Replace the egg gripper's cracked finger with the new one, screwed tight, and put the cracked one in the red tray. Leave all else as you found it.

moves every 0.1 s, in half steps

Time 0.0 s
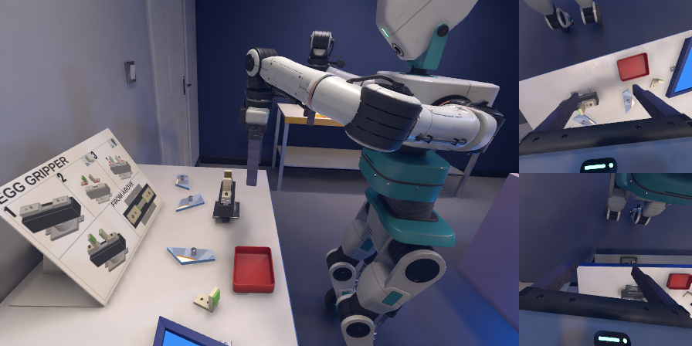C525 R552554488500600500492500400128e570513556 L503572402500600500492500400128e548518343

hold
B500500496
B500500485
B500500470
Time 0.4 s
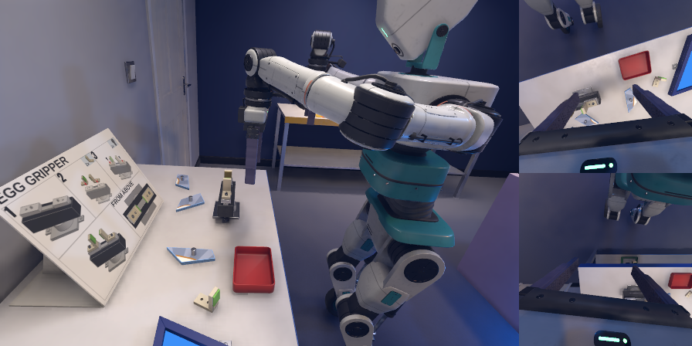C525 R553554490500600500489500401128e573513557 L502572406500600500489500401128e546518345

L500500504 B500500456
R502500504 B500500445
B500500437
B500500432
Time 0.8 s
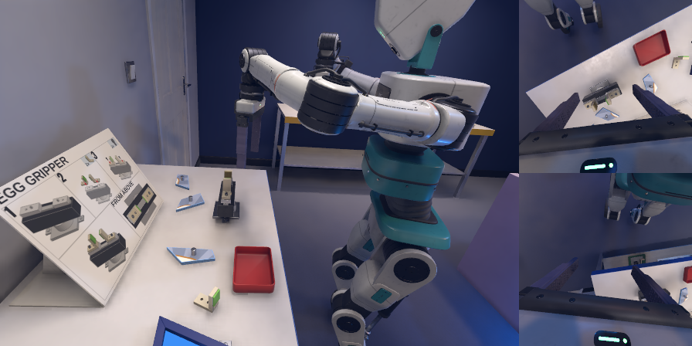C525 R564554504500600500472500404128e592514565 L498572430500600500472500404128e532518360

B500500429
B500500430
B500500435
B500500442
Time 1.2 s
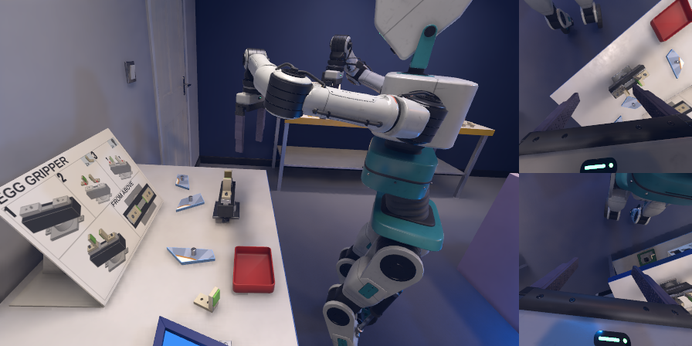C525 R578554517500600500452500412128e620514571 L499572458500600500453500412128e517518384

B500500452
B500500465
B500500479
R497500499 L499500498 B502500493
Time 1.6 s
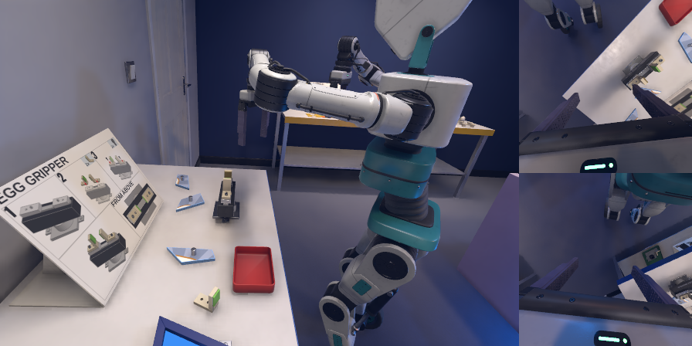C525 R586554522500600500444500417128e635514571 L501572471500600500445500417128e511518397

L498500496 B510500500
R497500499 B523500501
B538500501
B549500501
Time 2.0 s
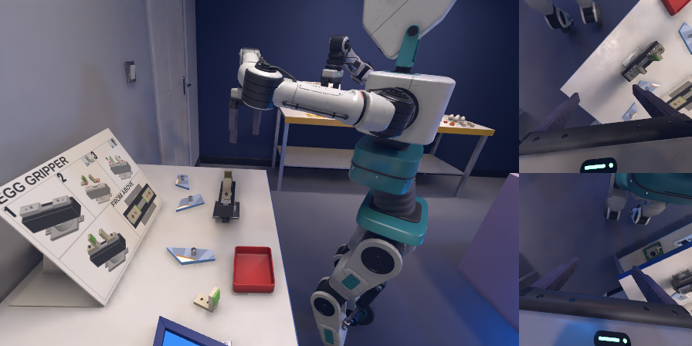C525 R575554528500600500445500417128e626513576 L491572476500600500445500416128e504518401

B556500500
B559500500
B557500501
B551500501
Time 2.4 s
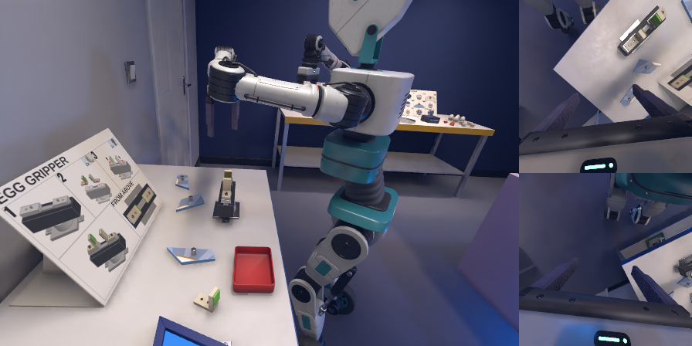C525 R553555542500600500445500417128e605513590 L469573490500600500445500416128e483518415

B541500500
B529500500
B514500500
hold
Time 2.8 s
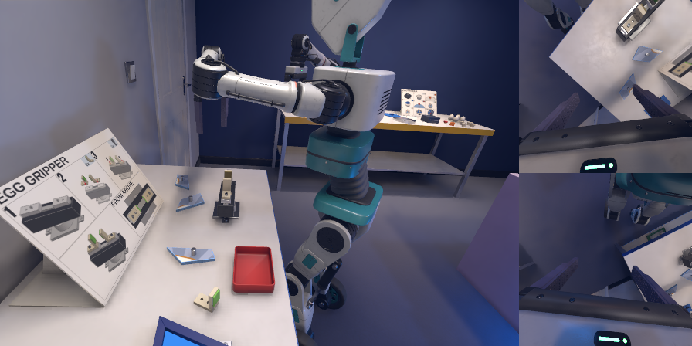C525 R544555548501600500445500417128e593514598 L460573496500600500445500416128e471518423

hold
hold
hold
hold
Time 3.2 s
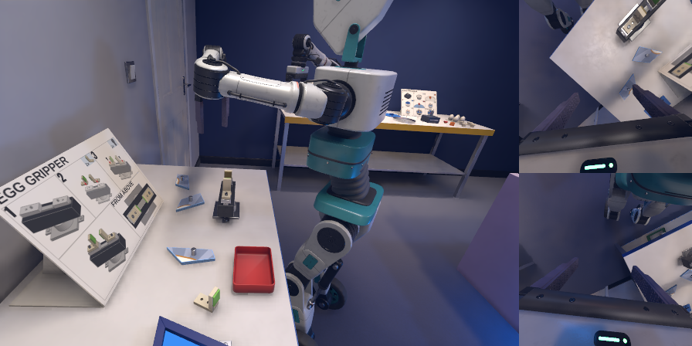C525 R545554547500600500445500417128e594513598 L461572496500600500445500416128e472518422

hold
hold
B500500496
B500500486
B500500472
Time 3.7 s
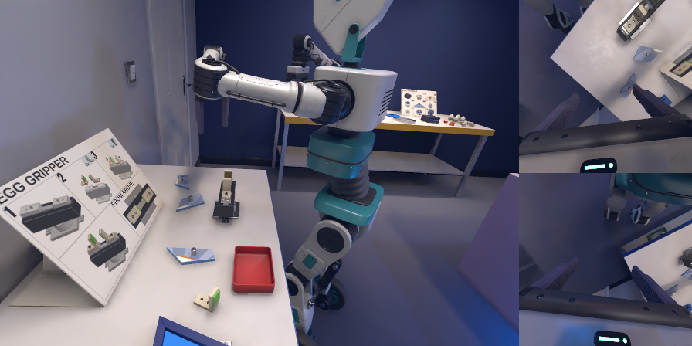C525 R546554548500600500443500418128e596513598 L461572498500600500444500417128e471518425

L502500504 B500500459
B500500447
R503500501 B500500438
B500500432
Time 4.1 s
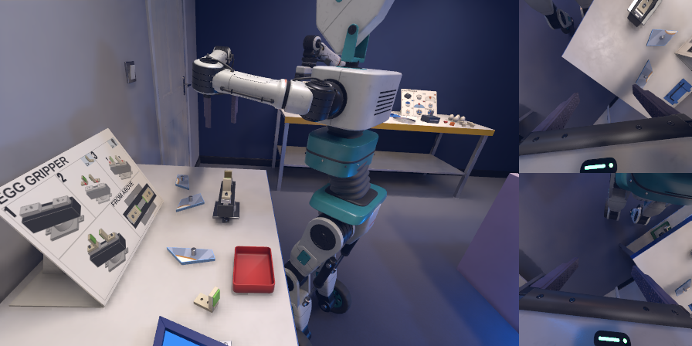C525 R559554554500600500431500427128e616513595 L468572518500600500432500427128e466518444

B500500429
L501500502 B500500428
B500500430
B500500435
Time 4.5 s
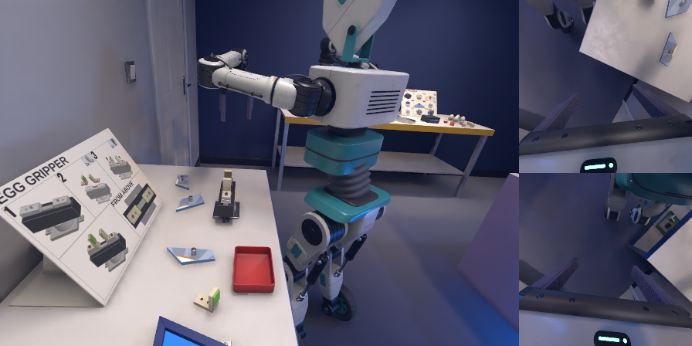C525 R580554559500600500417500444128e644514587 L482572544500600500417500444128e464518473

B500500442
L499500498 B500500452
B500500464
L497500499 B500500478
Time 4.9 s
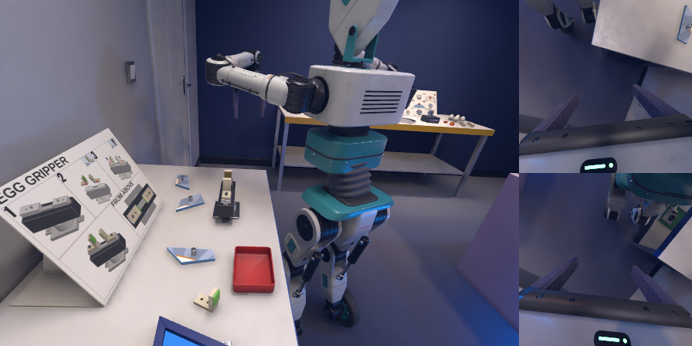C525 R594554560500600500410500457128e662514578 L495572560500600500410500457128e466518492

L497500499 B500500491
R497500499 L497500497
hold
R498500501
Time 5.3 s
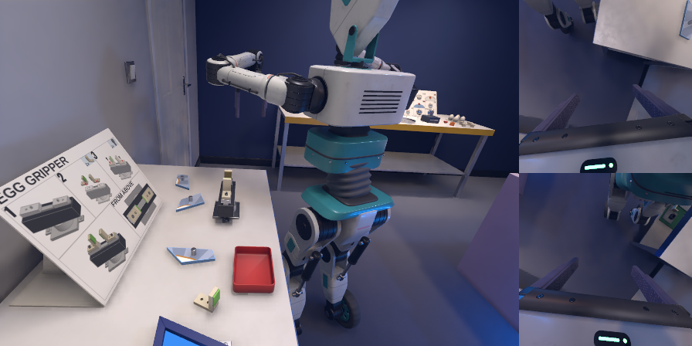C525 R595554560500600500409500459128e663514577 L496572561500600500409500458128e466518493

hold
hold
hold
L492502492500494500460
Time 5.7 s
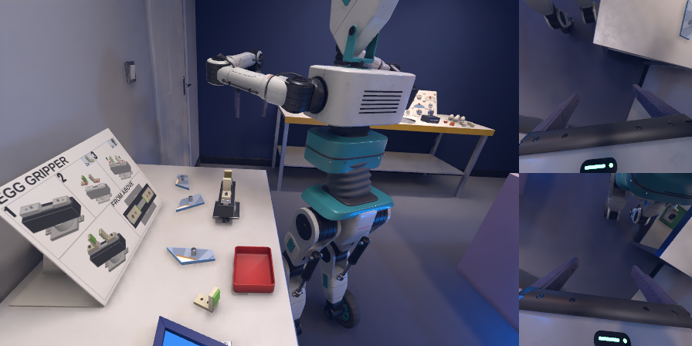C525 R595554560500600500409500459128e663513577 L496572561500600500409500458128e466518493

L483506485500488500460
L470510476500478500460
L459514465500470500500
L446518453500460500500
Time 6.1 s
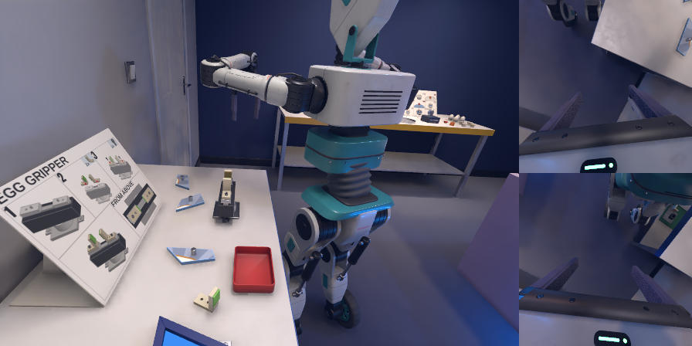C525 R595554560500600500409500459128e663514577 L489575554500600500419500441101e463519487

L435520443499450498460
L423524435499442498460
L415526427500436500460
L411528422500434500460
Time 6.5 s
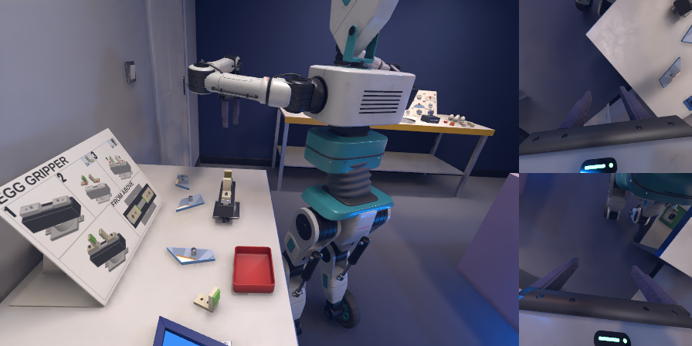C525 R595554560500600500409500459128e663514577 L471580539500600501454501411057e456523469

L409528423500432500469
L409530423500432500500
L409530423500432500500
L409528423500432500500
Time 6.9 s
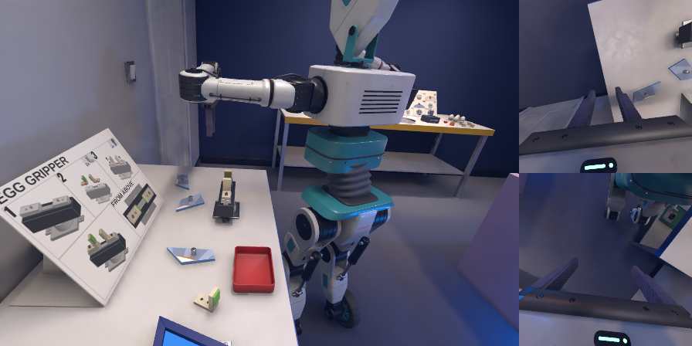C525 R595554560500600500409500459128e663514577 L451587522500600501505501400038e455526448

L409528423500432500500
L409528423501432502500
L409528423501434502500
L409528421501434502500
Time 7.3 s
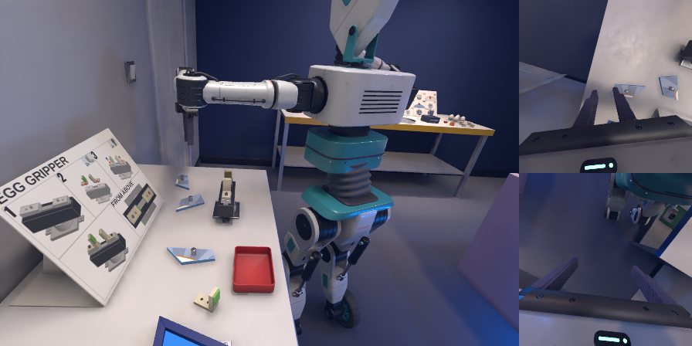C525 R595554560500600500409500459128e663514577 L431593505499600502554502416036e457527434

L409528423501432502500
L409528423501432502500
L409528423501432502500
L409528423501434502500
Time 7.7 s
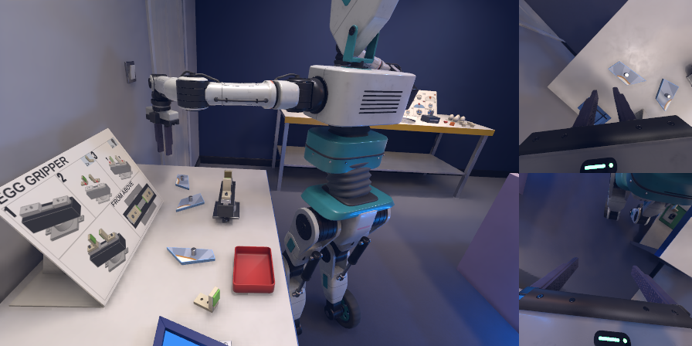C525 R595554560500600500409500459128e663514577 L411600488498600502589503455036e459528428

L412528424499436503500
L420526434499440503500
L430524442501448502500
L446528453501460502500
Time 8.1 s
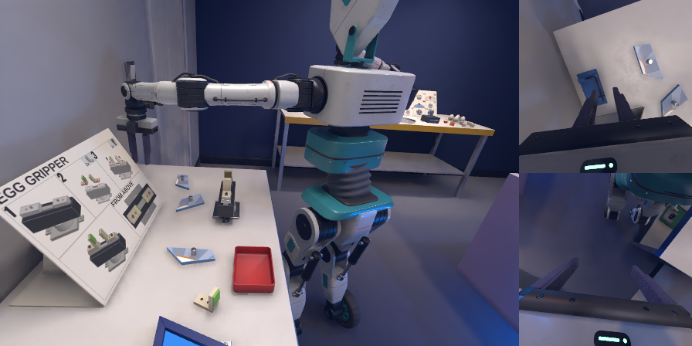C525 R595554560500600500409500459128e663514577 L394605473497600501600503496036e458529430

L459532465499470503500
L477534481499484503500
L490532496499494503500
L497520499
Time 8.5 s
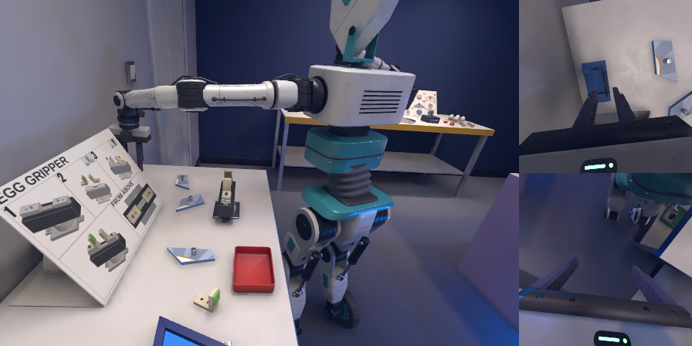C525 R595554560500600500409500459128e663514577 L390612469496600500600504507036e457531433

L500506500500500500500e499494503
hold
hold
hold
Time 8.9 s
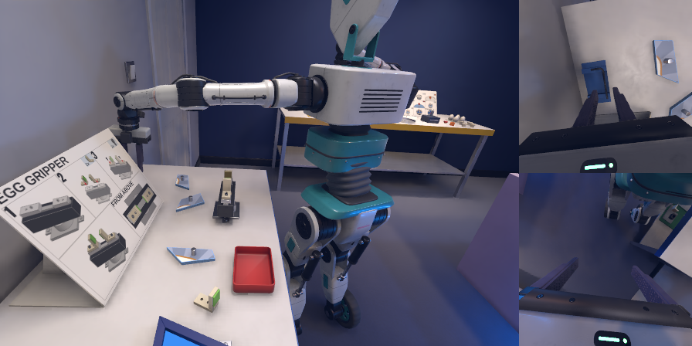C525 R595554560500600500409500459128e663513577 L390613469496600500600504507036e457530434

hold
hold
L499518503499500498500
L499538503500500496500
L499546503500500494500
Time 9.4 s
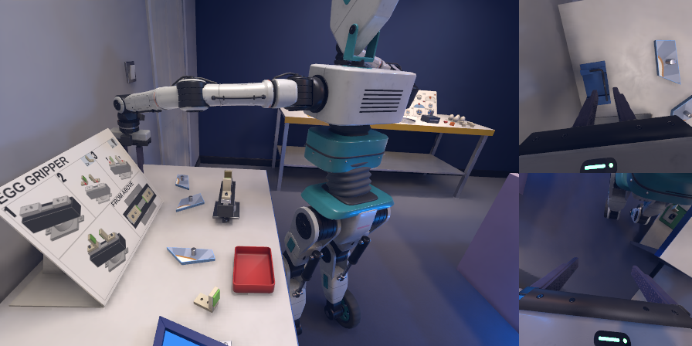C525 R595554560500600500409500459128e663513577 L390617470498600500600502507036e456531437

L498544501
L498540501
L499532498500502500464
L500518500
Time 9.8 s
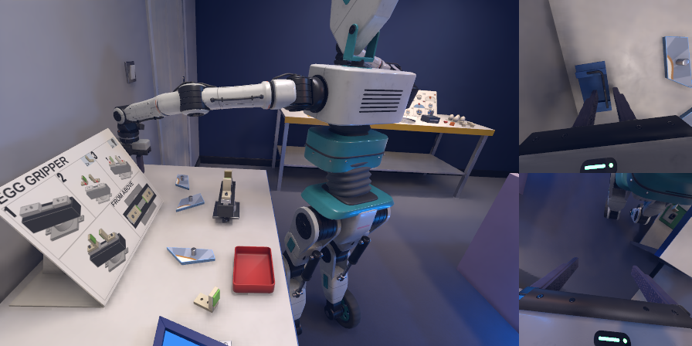C525 R595554560500600500409500459128e663513577 L390625470500600500600500507036e456535442

L500506500500500500500
hold
hold
hold
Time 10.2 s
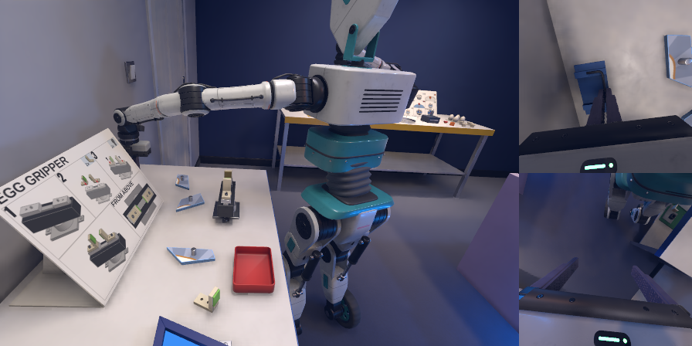C525 R595554560500600500409500459128e663513577 L390626470500600500600500507005e456536443

hold
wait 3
L498484501
L498464501
L501436502
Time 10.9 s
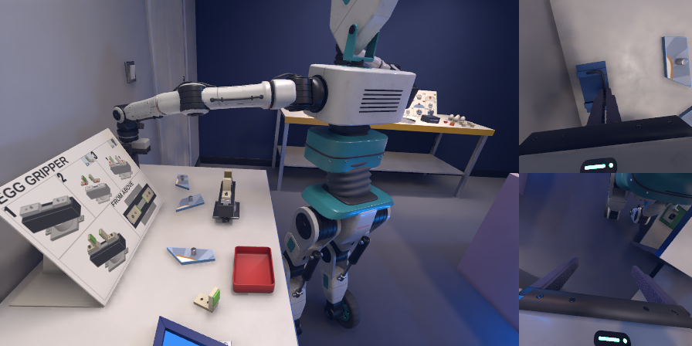C525 R595554560500600500409500459128e663513577 L389622470500600500600500507005e456534441

L508418503
L536420519
L566430539503502497500
L590444554509512496500
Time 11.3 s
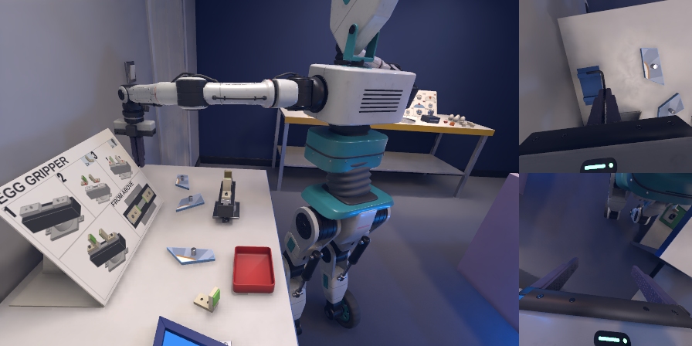C525 R595554560500600500409500459128e663513577 L397606474500600501600500506005e458528431

L599456560515522494500
L605462564518528490500
L606464566521532489500
L606462566524536490500
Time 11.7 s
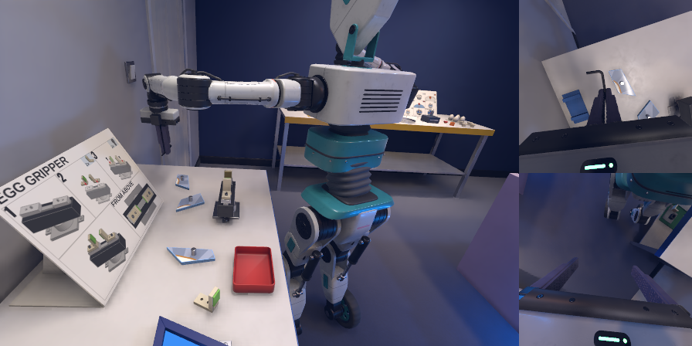C525 R595554560500600500409500459128e663513577 L416597486504599511599498489005e462526420

L608462566526536489500
L606460566525534487500
L606460566523536488500e503504492
L608460566524536490500e499506498
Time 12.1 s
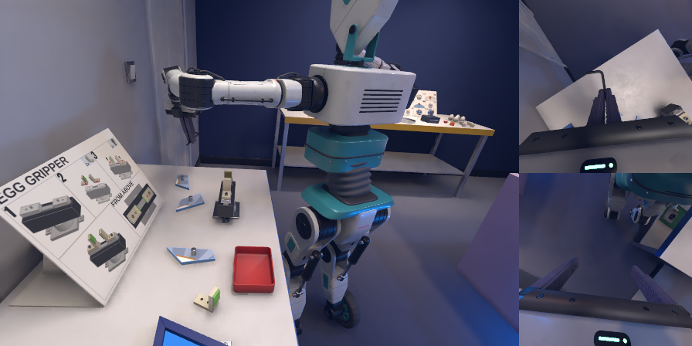C525 R595554560500600500409500459128e663513577 L442587502516595527591496460005e464525416

L605460564524534490500e496504502
L596464558522530491500e495500509
L581470549518526492500e494500511
L558478534512520493500e494502511
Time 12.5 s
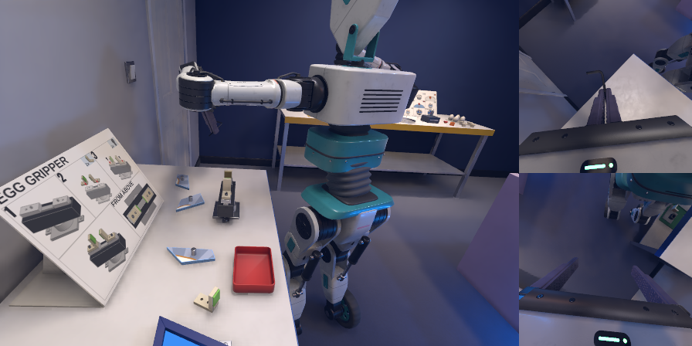C525 R595554560500600500409500459128e663513577 L462580514528589536580499440005e463525417

L535486522508512494500
L518494512506506498500
hold
hold
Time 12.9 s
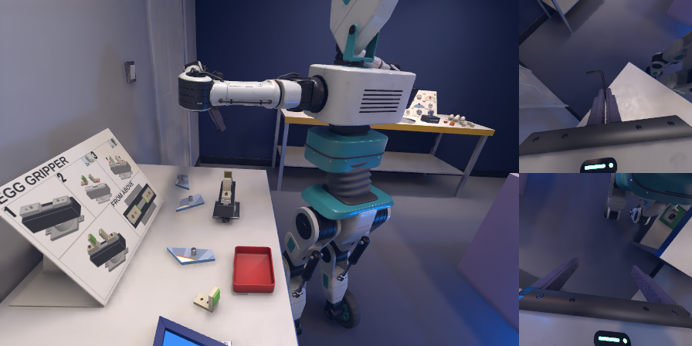C525 R595554560500600500409500459128e663513577 L467578517532586538576500435005e463526419

hold
B500500502
B500500507
B500500515
B500500523
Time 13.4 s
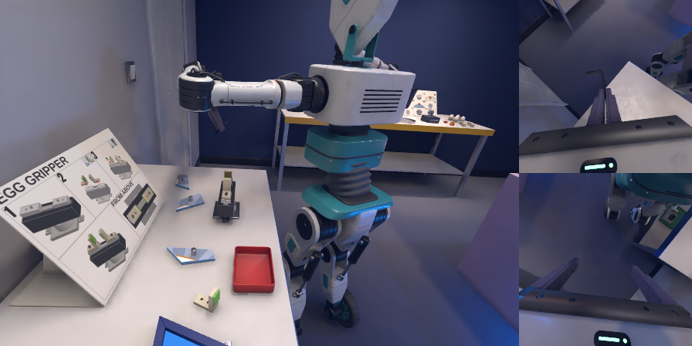C525 R593554560500600500410500457128e661513578 L466578515532587539578500437005e464526416

L499500498 B500500530
B500500537
B500500544
R497500499 L499500498 B500500550
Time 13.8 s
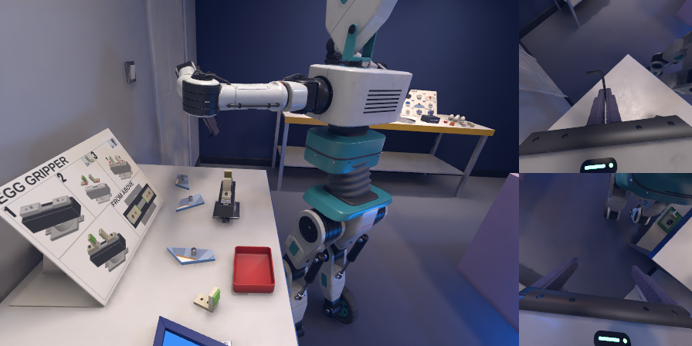C525 R582554560500600500415500447128e648513585 L462578500527587542584500446005e470526402

B500500556
B500500561
B500500566
B500500570
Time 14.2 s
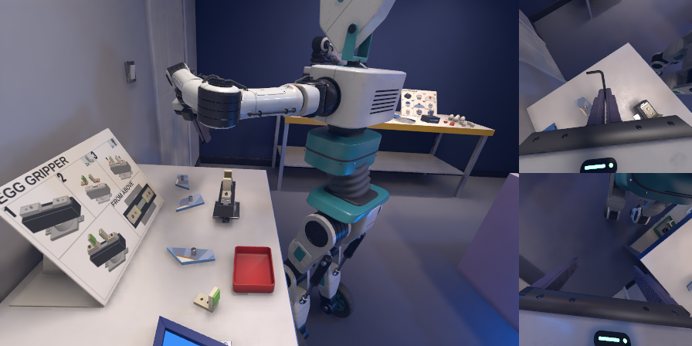C525 R565554556500600500426500432128e625513594 L458578475519586547593500462005e485526380

B500500574
B500500577
B500500580
B500500581
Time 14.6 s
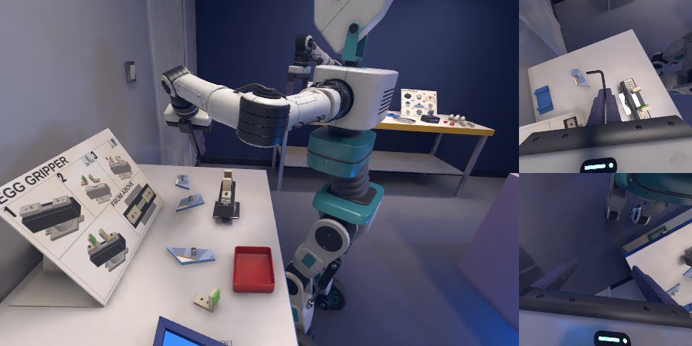C525 R545554547500600500444500417128e594513598 L460578443507586550599500485005e508526357

L501500497 B500500582
B500500582
B500500581
B500500579
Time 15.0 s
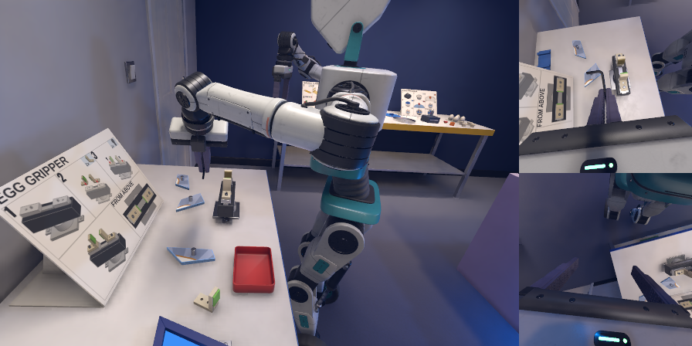C525 R526554533500600500467500406128e561513594 L470578410494586550599500511005e539526339

B500500578
B500500575
B500500571
B500500567
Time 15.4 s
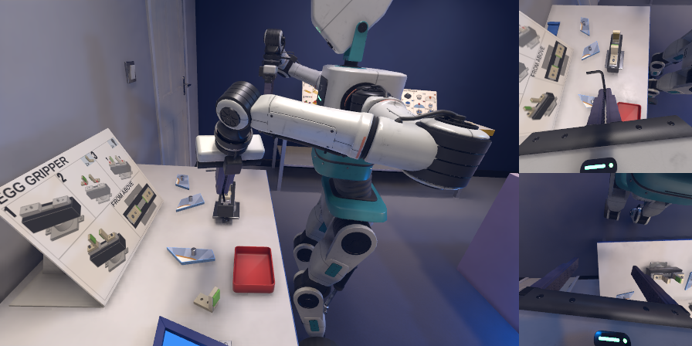C525 R513554516501600500490500401128e533513583 L486578384483586547594500533005e570526331

L499498503 B500500562
B500500557
B500500551
B500500545
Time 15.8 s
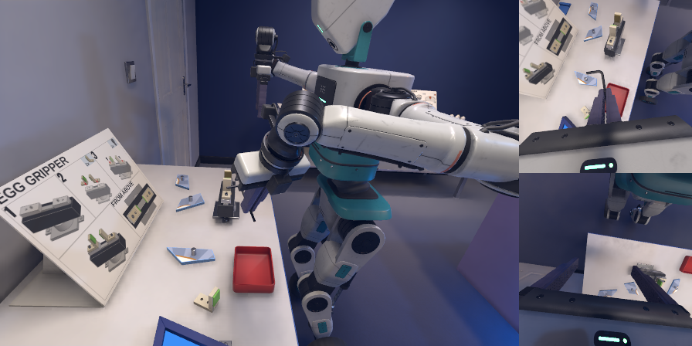C525 R505554501500600500508500400128e513513571 L503578366475586544587500549005e594526329

B500500538
B500500531
L498500501 B500500524
R499500503 B500500516
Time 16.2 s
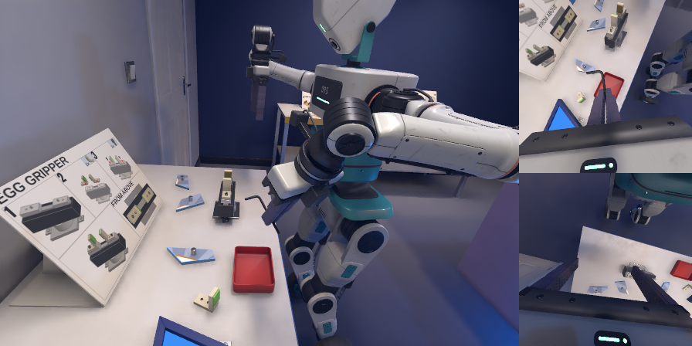C525 R502554492500600500518500402128e503513562 L513578358471586541582500558005e608526330

L498502501 B500500508
R501500502
hold
hold
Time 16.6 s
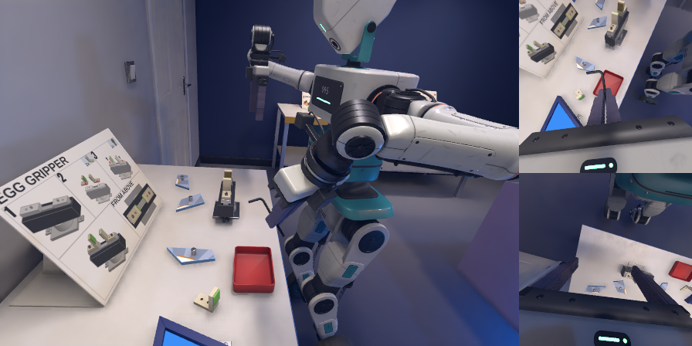C525 R502554491500600500519500402128e502513561 L514578357470587540581500559005e609526330

hold
R496496484495500498460e503488501 L496498517503504501500
R490492465486500497460e504484500 L490496539505506502500
R481486443477500497460e498496494 L482492566506510504500
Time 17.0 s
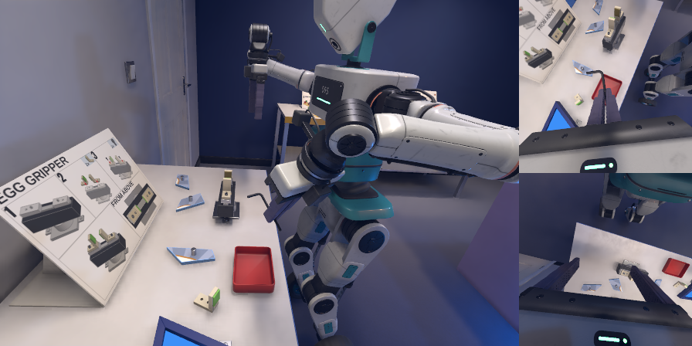C525 R501553486502600493519493402112e502511561 L513577363471585543583500556005e608526329

R476480421469500493460e490508487 L476488588509516505500
R468472398460500493460e485516480 L471488607513520505500
R463470381453500491460e483522475 L468488620515522505500
R466478378449500491468e481546475 L467486624516522506500
